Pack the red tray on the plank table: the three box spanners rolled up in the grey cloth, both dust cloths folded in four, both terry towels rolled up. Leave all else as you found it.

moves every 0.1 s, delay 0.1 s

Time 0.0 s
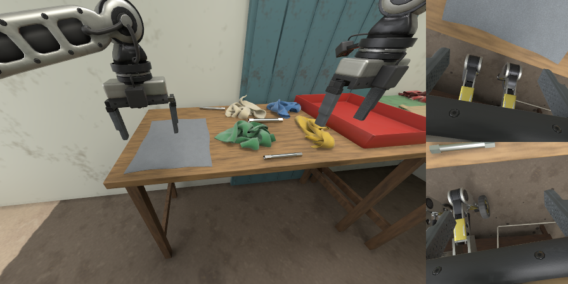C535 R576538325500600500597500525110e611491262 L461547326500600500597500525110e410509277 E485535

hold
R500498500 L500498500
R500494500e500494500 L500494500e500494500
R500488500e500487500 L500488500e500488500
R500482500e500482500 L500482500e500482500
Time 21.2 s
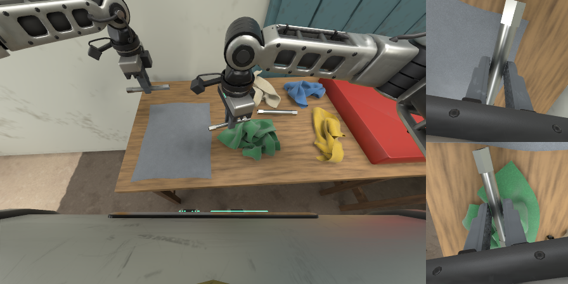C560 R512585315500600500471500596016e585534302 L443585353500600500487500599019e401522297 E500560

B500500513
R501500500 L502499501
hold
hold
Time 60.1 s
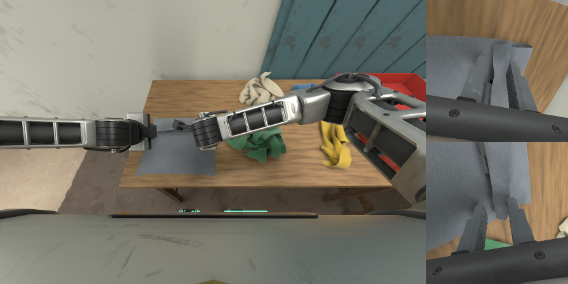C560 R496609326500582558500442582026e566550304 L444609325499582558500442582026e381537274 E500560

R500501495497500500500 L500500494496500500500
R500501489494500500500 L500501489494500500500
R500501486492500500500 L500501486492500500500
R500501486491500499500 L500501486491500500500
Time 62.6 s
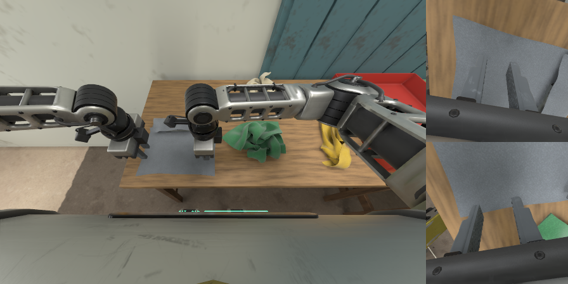C560 R494603302500600503500497600036e566552303 L445603302500600504500496600028e380529273 E500560

R497497533503500500500 L509498533503500500500
R497499533503500501503 L509499533503500500504e514497519
R497502533503500501500 L509502534503500500500
R497504532503500500500 L509504533503500500500
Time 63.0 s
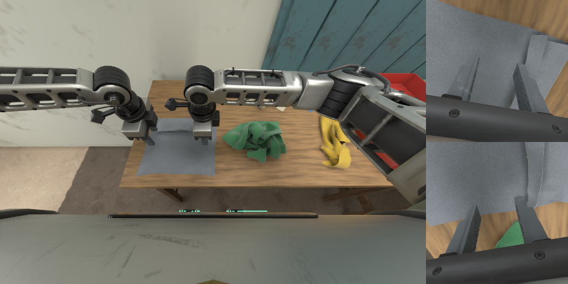C560 R493602314500600507500493600043e565548305 L448602315500600507500493600044e385529282 E500560

R497509530 L508509530
R497513526502500500500 L507513526502500500500
R499513514 L504513515
R500509503501500501505 L501509503501500500504
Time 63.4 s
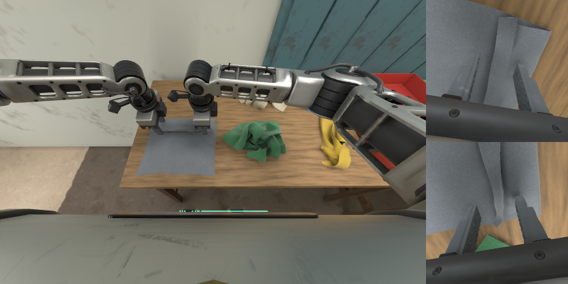C560 R492606327500600509500491600043e562548305 L452606328500600510500490600044e392531288 E500560

R500505497 L500505497
R500503495500500500497 L500502495
R500501495 L500501495500500500497
R500501495 L500501495
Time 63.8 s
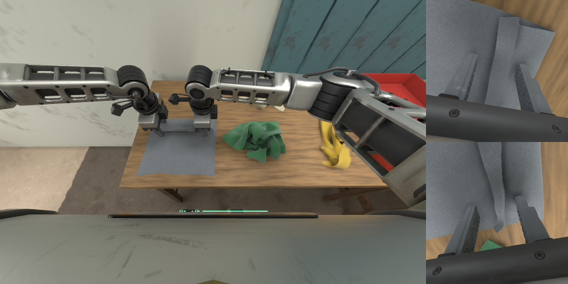C560 R492609327500599510500490599045e562549305 L452609327500599511500489599048e392532289 E500560

R500501495 L500502495
R500502495 L500502495
R500501496 L500501496
R500501496 L500501496
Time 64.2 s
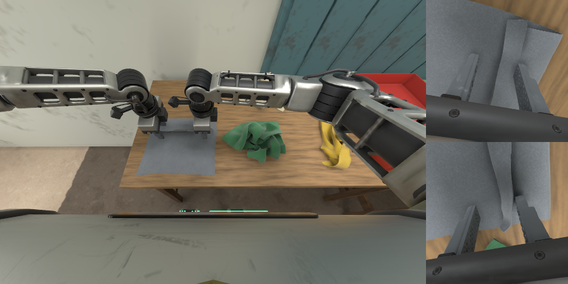C560 R492609325500599510500490599045e562550305 L452609325500599511499489599045e391532288 E500560

R500501495 L500501495
R500501494 L500501494
R500501494 L500501494
R500501494 L500501494
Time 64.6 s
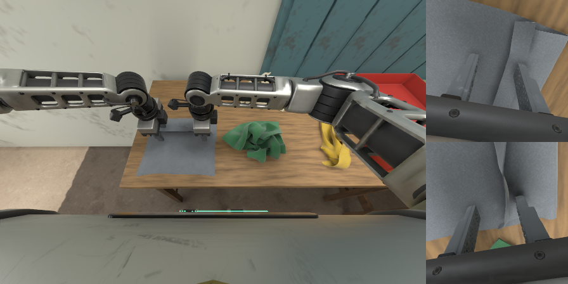C560 R491610323500599510500490599045e562551304 L452610323500599511500489599045e391533287 E500560

R501501494 L500501494
R501501493 L500501493
R500501493 L500501493
R500502494 L500502494
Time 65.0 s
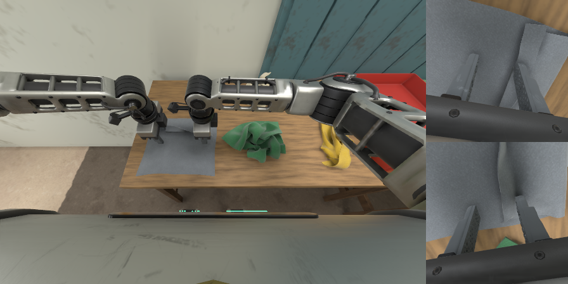C560 R492610320500599510500490599045e563551304 L452610320500599511500489599045e390533287 E500560

R500504494 L500503494
R500505494 L500505494
R500505494 L500505494
R500505493 L500505493
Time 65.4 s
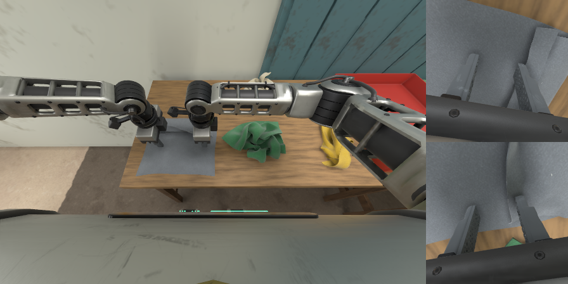C560 R492612317500599510500490599045e563552303 L452612318500599511500489599045e389534286 E500560

R500504492 L500504492
R500503491 L500503491
R500502489 L500502489
R500500488 L500501488
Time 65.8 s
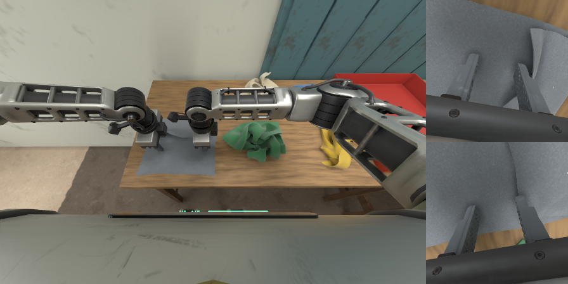C560 R492613314500599510500490599045e563554303 L452613314500599511500489599045e389535285 E500560

R500499486 L500499486e497498497
R500498486 L500498486e496496497
R500499491 L500498491
hold
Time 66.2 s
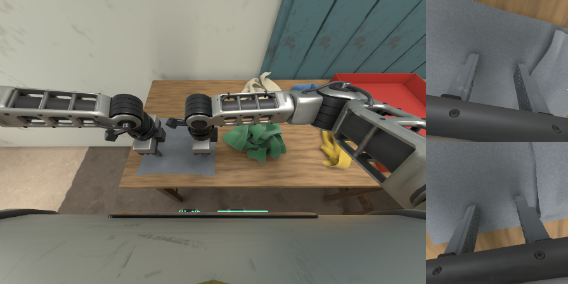C560 R492612308500599510500490599045e564555302 L452613309500599511500489599045e387534283 E500560

hold
R500500500
R500499498500500500494 L500499499500500500494
R501495491498500500500e501496502 L496495491498501500500
R503491483497500500490 L492492483497500499495
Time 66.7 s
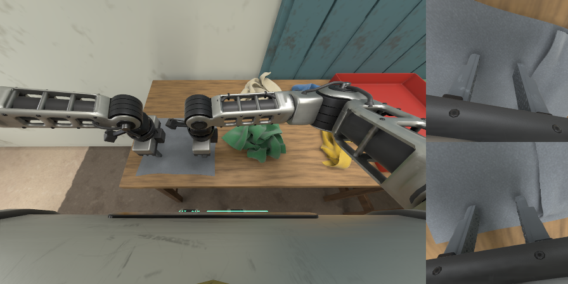C560 R492612308500599510500490599043e564555302 L452612308500599510500490599039e387534283 E500560

R503492477497500500500 L489493477496500499500
R503496475496500500494 L488496475496500500494
R504501474496500500500 L487500474496500500500
R504503475496500500497 L487504474496500500496
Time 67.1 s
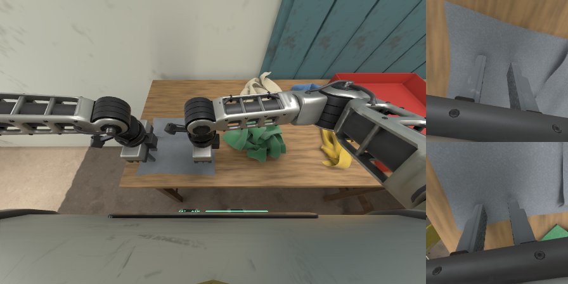C560 R493609299500600505500495600027e565554302 L448609300500600506500494600028e382532277 E500560

R503508477496499500500 L489508476496500500500
R502511481497500500500 L491511481497500500500
R501508489 L494508489
R501503495 L497503496
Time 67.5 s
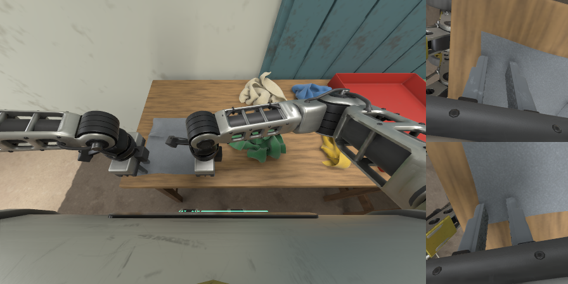C560 R494612290500600501499499600024e566558301 L444612291501600501500499600024e378533270 E500560

hold
hold
R499502501 L501501501
R499503502 L501503502499500501500
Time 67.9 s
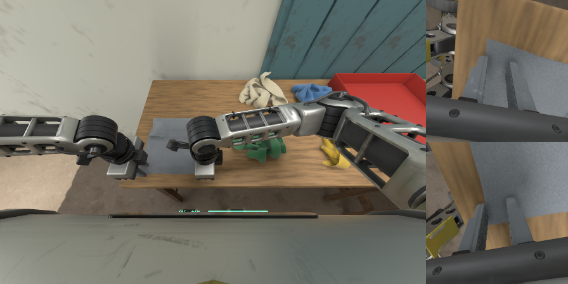C560 R494613288500600500500500600024e566559300 L442613289501600500500500600024e377533268 E500560

hold
hold
hold
R500501500
R500502500 L500501501
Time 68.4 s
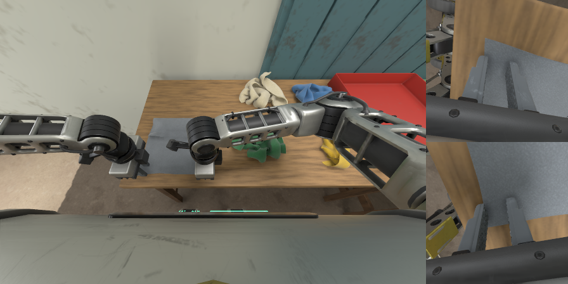C560 R494614289500600500500500600024e566559300 L443614289500600499500501600024e378533270 E500560

R500503500 L500502501
R500504500500499499500 L500503500
R500505500 L500504500
hold
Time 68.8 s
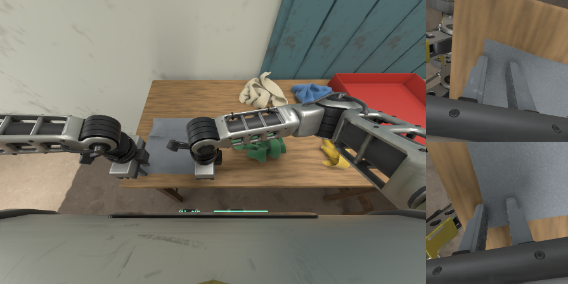C560 R494614289500600500499500600024e565559300 L442614290500600499500501600024e378534270 E500560

R501504500
R501503500
L500503500
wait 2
R500503500500500500493 L500503500500500500494
R500503501 L500503501
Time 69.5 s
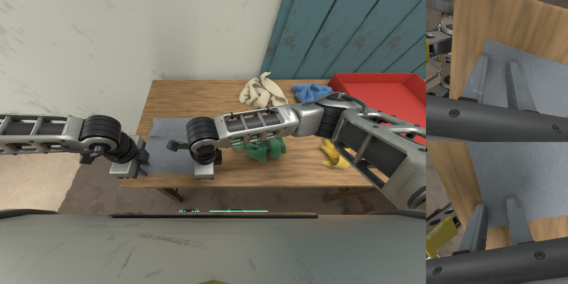C560 R494614289500600500499500600024e565559300 L442614290499600500500500600020e378534270 E500560

R501503502500500500497 L499503502500500500497
R501503503 L499503503
R501503504500500500494 L499503503500500500494
R500503504 L500503503
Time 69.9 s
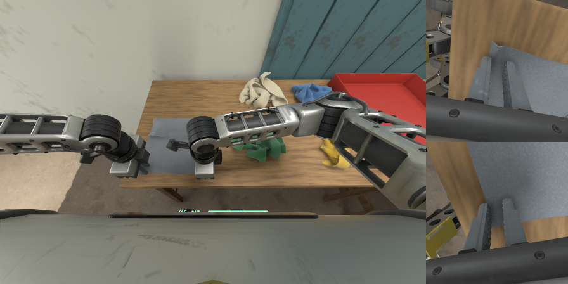C560 R494614289500600500499500600016e565559300 L442614290499600500500500600016e378534270 E500560

R500503504500501499497 L500503503500500500497
L499503504
R501503503500500500497 L499503504500500500497
R501502504 L499503504
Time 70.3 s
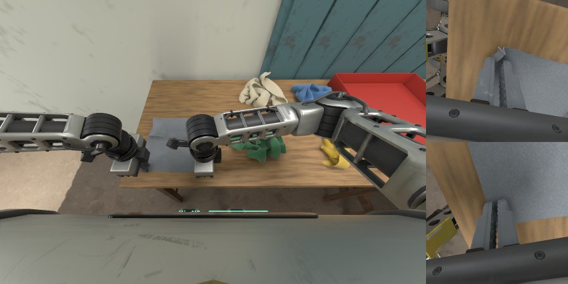C560 R494614290500600500499500600000e565559300 L443614291500600499500501600006e378534271 E500560

hold
R501503503 L499503503
R501503503 L499503503
L499503502500500500490
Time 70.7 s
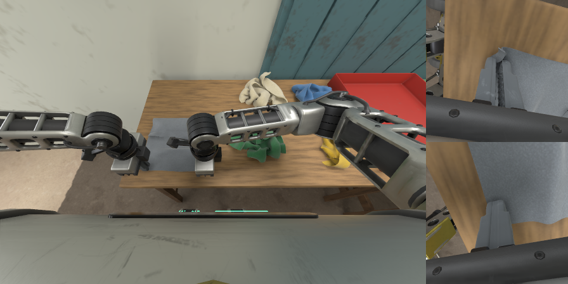C560 R494614291500600500499500600000e566559300 L443614292500600499500501600006e379534271 E500560

hold
hold
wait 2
R502496501500500499508 L499497501501500500514
R502491502501501499522 L498492502501500500520
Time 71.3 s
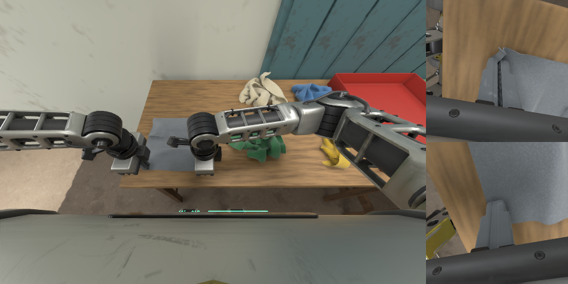C560 R494614291500600500499500600000e566559300 L443614292500600499500501600005e379534271 E500560

R501492503 L499493503
R500497503500500500516 L499497504500500500516
R500500504 L499500506
R500501504 L499501506
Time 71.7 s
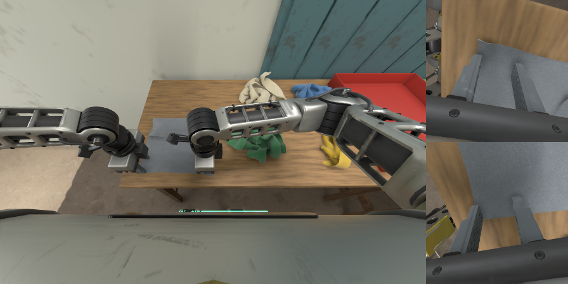C560 R494612292500600500500500600038e566557301 L442612293500600500500500600038e378532270 E500560

R501504502 L500503503
R500506500 L500505501
L500505500
hold
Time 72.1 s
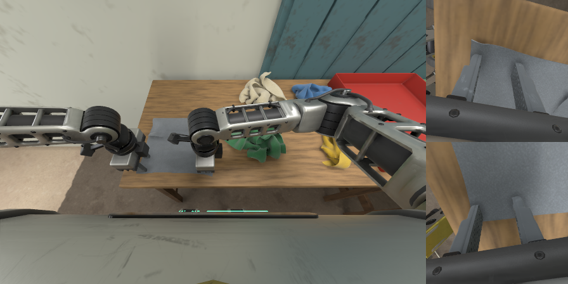C560 R495613293500600500500500600038e566558301 L442613295500600500500500600038e379533271 E500560

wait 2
R500501500
R500502500 L500502500
R500503500 L500504500
R500503500 L500504500
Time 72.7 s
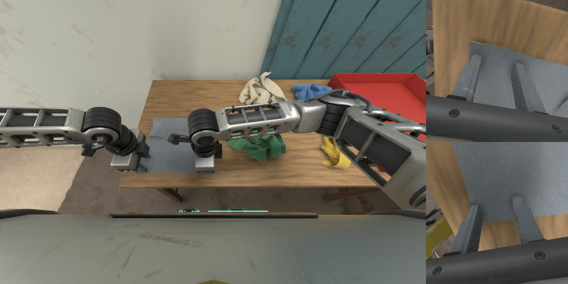C560 R494614293500600500500500600038e566558301 L442614295500600500500500600038e379533271 E500560

L500504500
hold
R501502500
hold
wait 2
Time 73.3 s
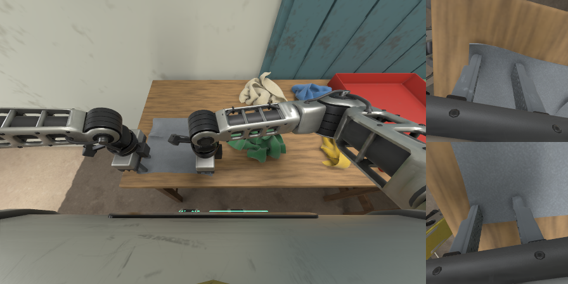C560 R494614293500600500500500600038e566558300 L442614295500600500500500600038e379533271 E500560

R500502500500500499493 L500503500500500500493
hold
hold
hold
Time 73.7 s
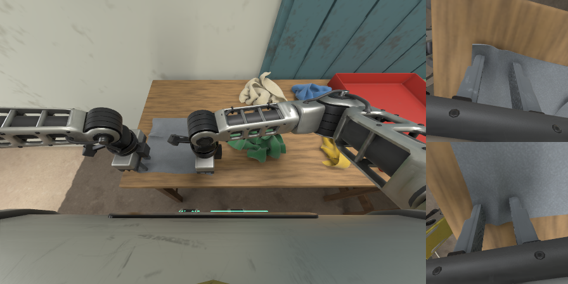C560 R494614293501600500499500600031e566558301 L442614295500600500500500600031e379533272 E500560

R501502501500500500496 L500503500500500500496
hold
hold
hold
R500503501500501500495 L500504500500500499494
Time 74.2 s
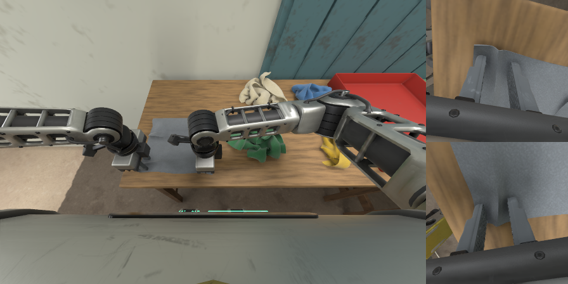C560 R494614293501600500499500600027e566558301 L442614295499600500500500600027e379533272 E500560

hold
R500502501 L499503499
hold
R501502501501500500495 L499504500500500500496
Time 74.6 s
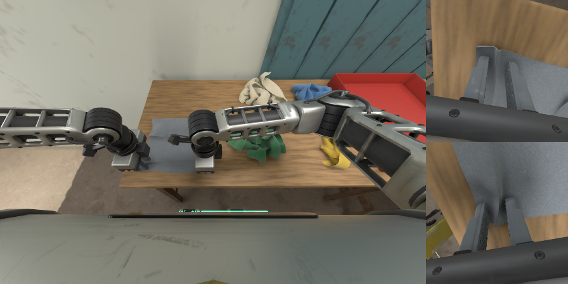C560 R494614293500600500500500600022e566558300 L442614295500600500500500600022e379533271 E500560

hold
L499503500
R500503500
R500503500500500499495 L499504500500499500494
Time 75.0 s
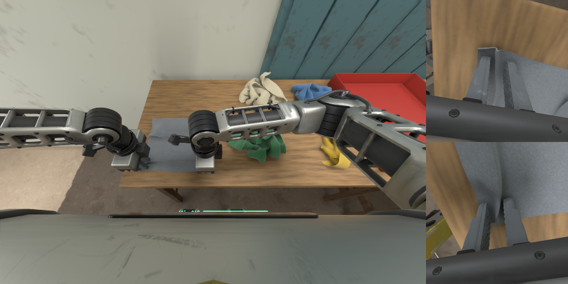C560 R494614293500600500500500600018e566558300 L442614295500600500500500600018e379533271 E500560

hold
R501503501
L500503499
R501503501500500500496 L499503499500500501496
hold
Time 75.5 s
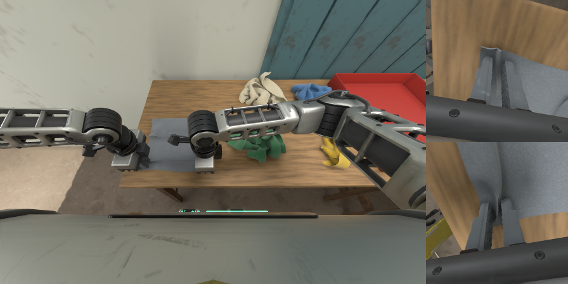C560 R494614293501600500500500600013e566558301 L442614295500600500499500600012e379533271 E500560

L499504500
hold
R501503501500500499497 L499504500499500500497
L499503500
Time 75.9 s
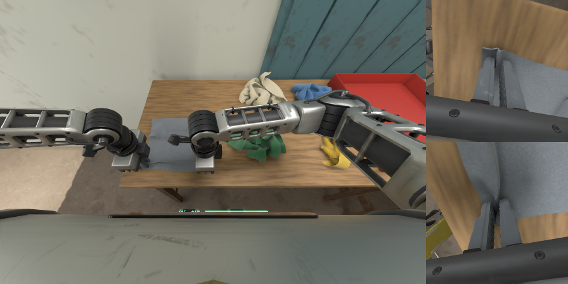C560 R494614293500600500500500600009e566558301 L442614295500600501500499600008e379534271 E500560

R500503500500500500504 L499503500500500500504
R500500500 L500500500500500500500
R500500500
hold
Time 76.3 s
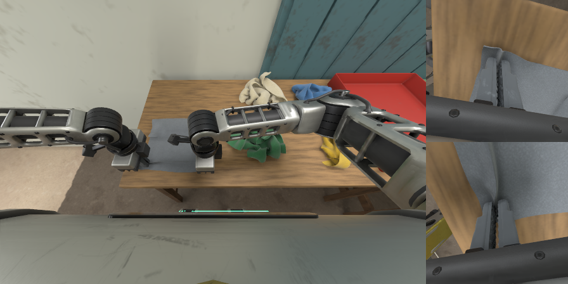C560 R494614293500600500500500600005e566558300 L442614295500600500500500600004e379533271 E500560

hold
hold
R500501500500500500495 L500501500500500500495
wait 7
R500492502 L500493502
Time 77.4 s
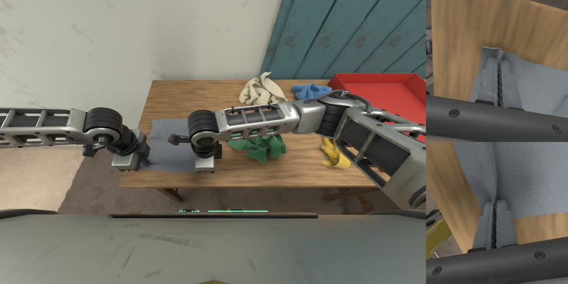C560 R494614293500600500500500600002e566558300 L442614295500600500500500600002e379534271 E500560

R500484504 L500484504
R500477508 L501477508
R501474512 L501474511
R501472517 L501472515
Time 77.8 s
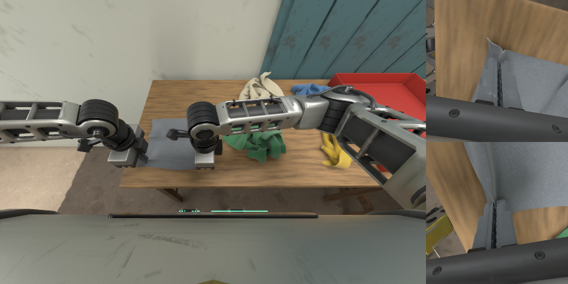C560 R494610294500600500500500600002e566555302 L442610296500600500500500600002e378531271 E500560

R501472520 L501472519
R501473523 L501473523
R501475526 L501475525
R501478530 L501478528
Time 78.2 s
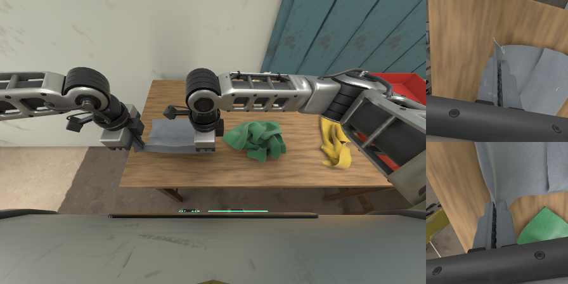C560 R495597303500600500500500600002e567549304 L443596304500600500500500600002e379527273 E500560

R501481532 L501482531
R501486534 L501487533e510492516
R501491535 L501491534e511492515
R501497535 L501497534
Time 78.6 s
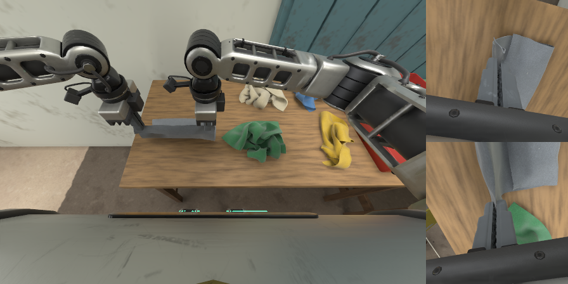C560 R495589314500600500500500600002e566543306 L443589315500600500500500600002e383524279 E500560

R501502536 L501502534
R501507535 L501507533
R501511532 L501511531
R501515529 L501515529
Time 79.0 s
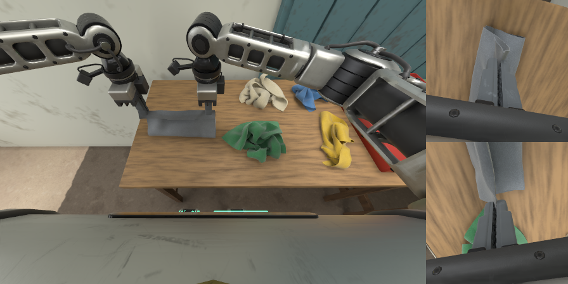C560 R496589331500600500500500600002e563541307 L444589331500600499500501600002e389524286 E500560

R501518527 L501518526
R500520524 L500520523
R500520521 L499520520
R500520518 L500520517
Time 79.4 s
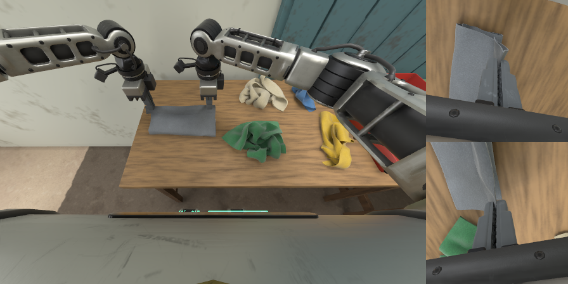C560 R496596343500600500500500600002e559542307 L444596343500600499500501600002e395527292 E500560

R500520516 L500520514
R500518512 L500518511
R500516509 L500516509
R500513507 L500513507
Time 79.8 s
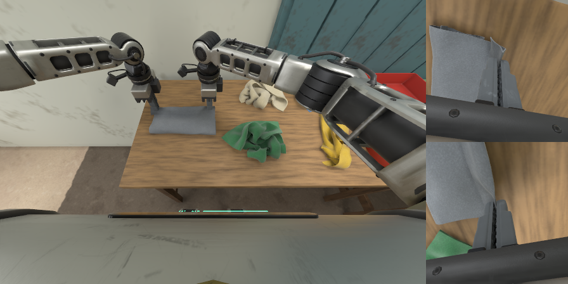C560 R496604350500600500500500600002e554545307 L444604349500600500500500600002e399531295 E500560

R500512504 L500512504
R499507502
L500502500
hold
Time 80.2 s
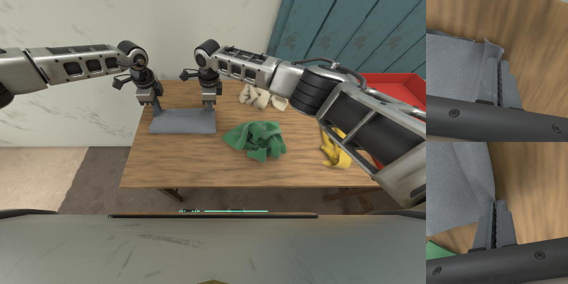C560 R496609352500600500500500600002e552547306 L444609351500600500500500600002e401534296 E500560

hold
R500503500 L500504500
R500507500 L500507500
R500508500 L500508500
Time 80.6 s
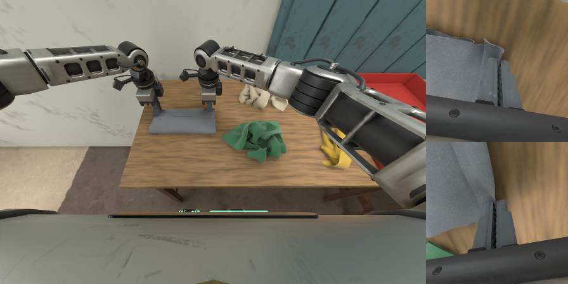C560 R496609352500600500500500600002e551547306 L444610351500600500500500600002e401534296 E500560

R500506500500500501515 L500506500500500500515
R500504499500500501507 L500503500500500500507
R500502500
R500500501500500499507 L500500501
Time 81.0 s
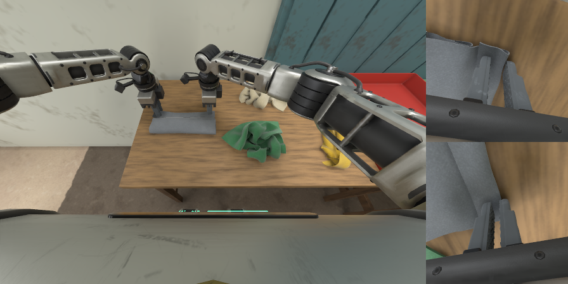C560 R496612352499600500500500600009e551548305 L444612351500600500500500600017e402535296 E500560

hold
L500500500500500499506
hold
L500500500500500500500
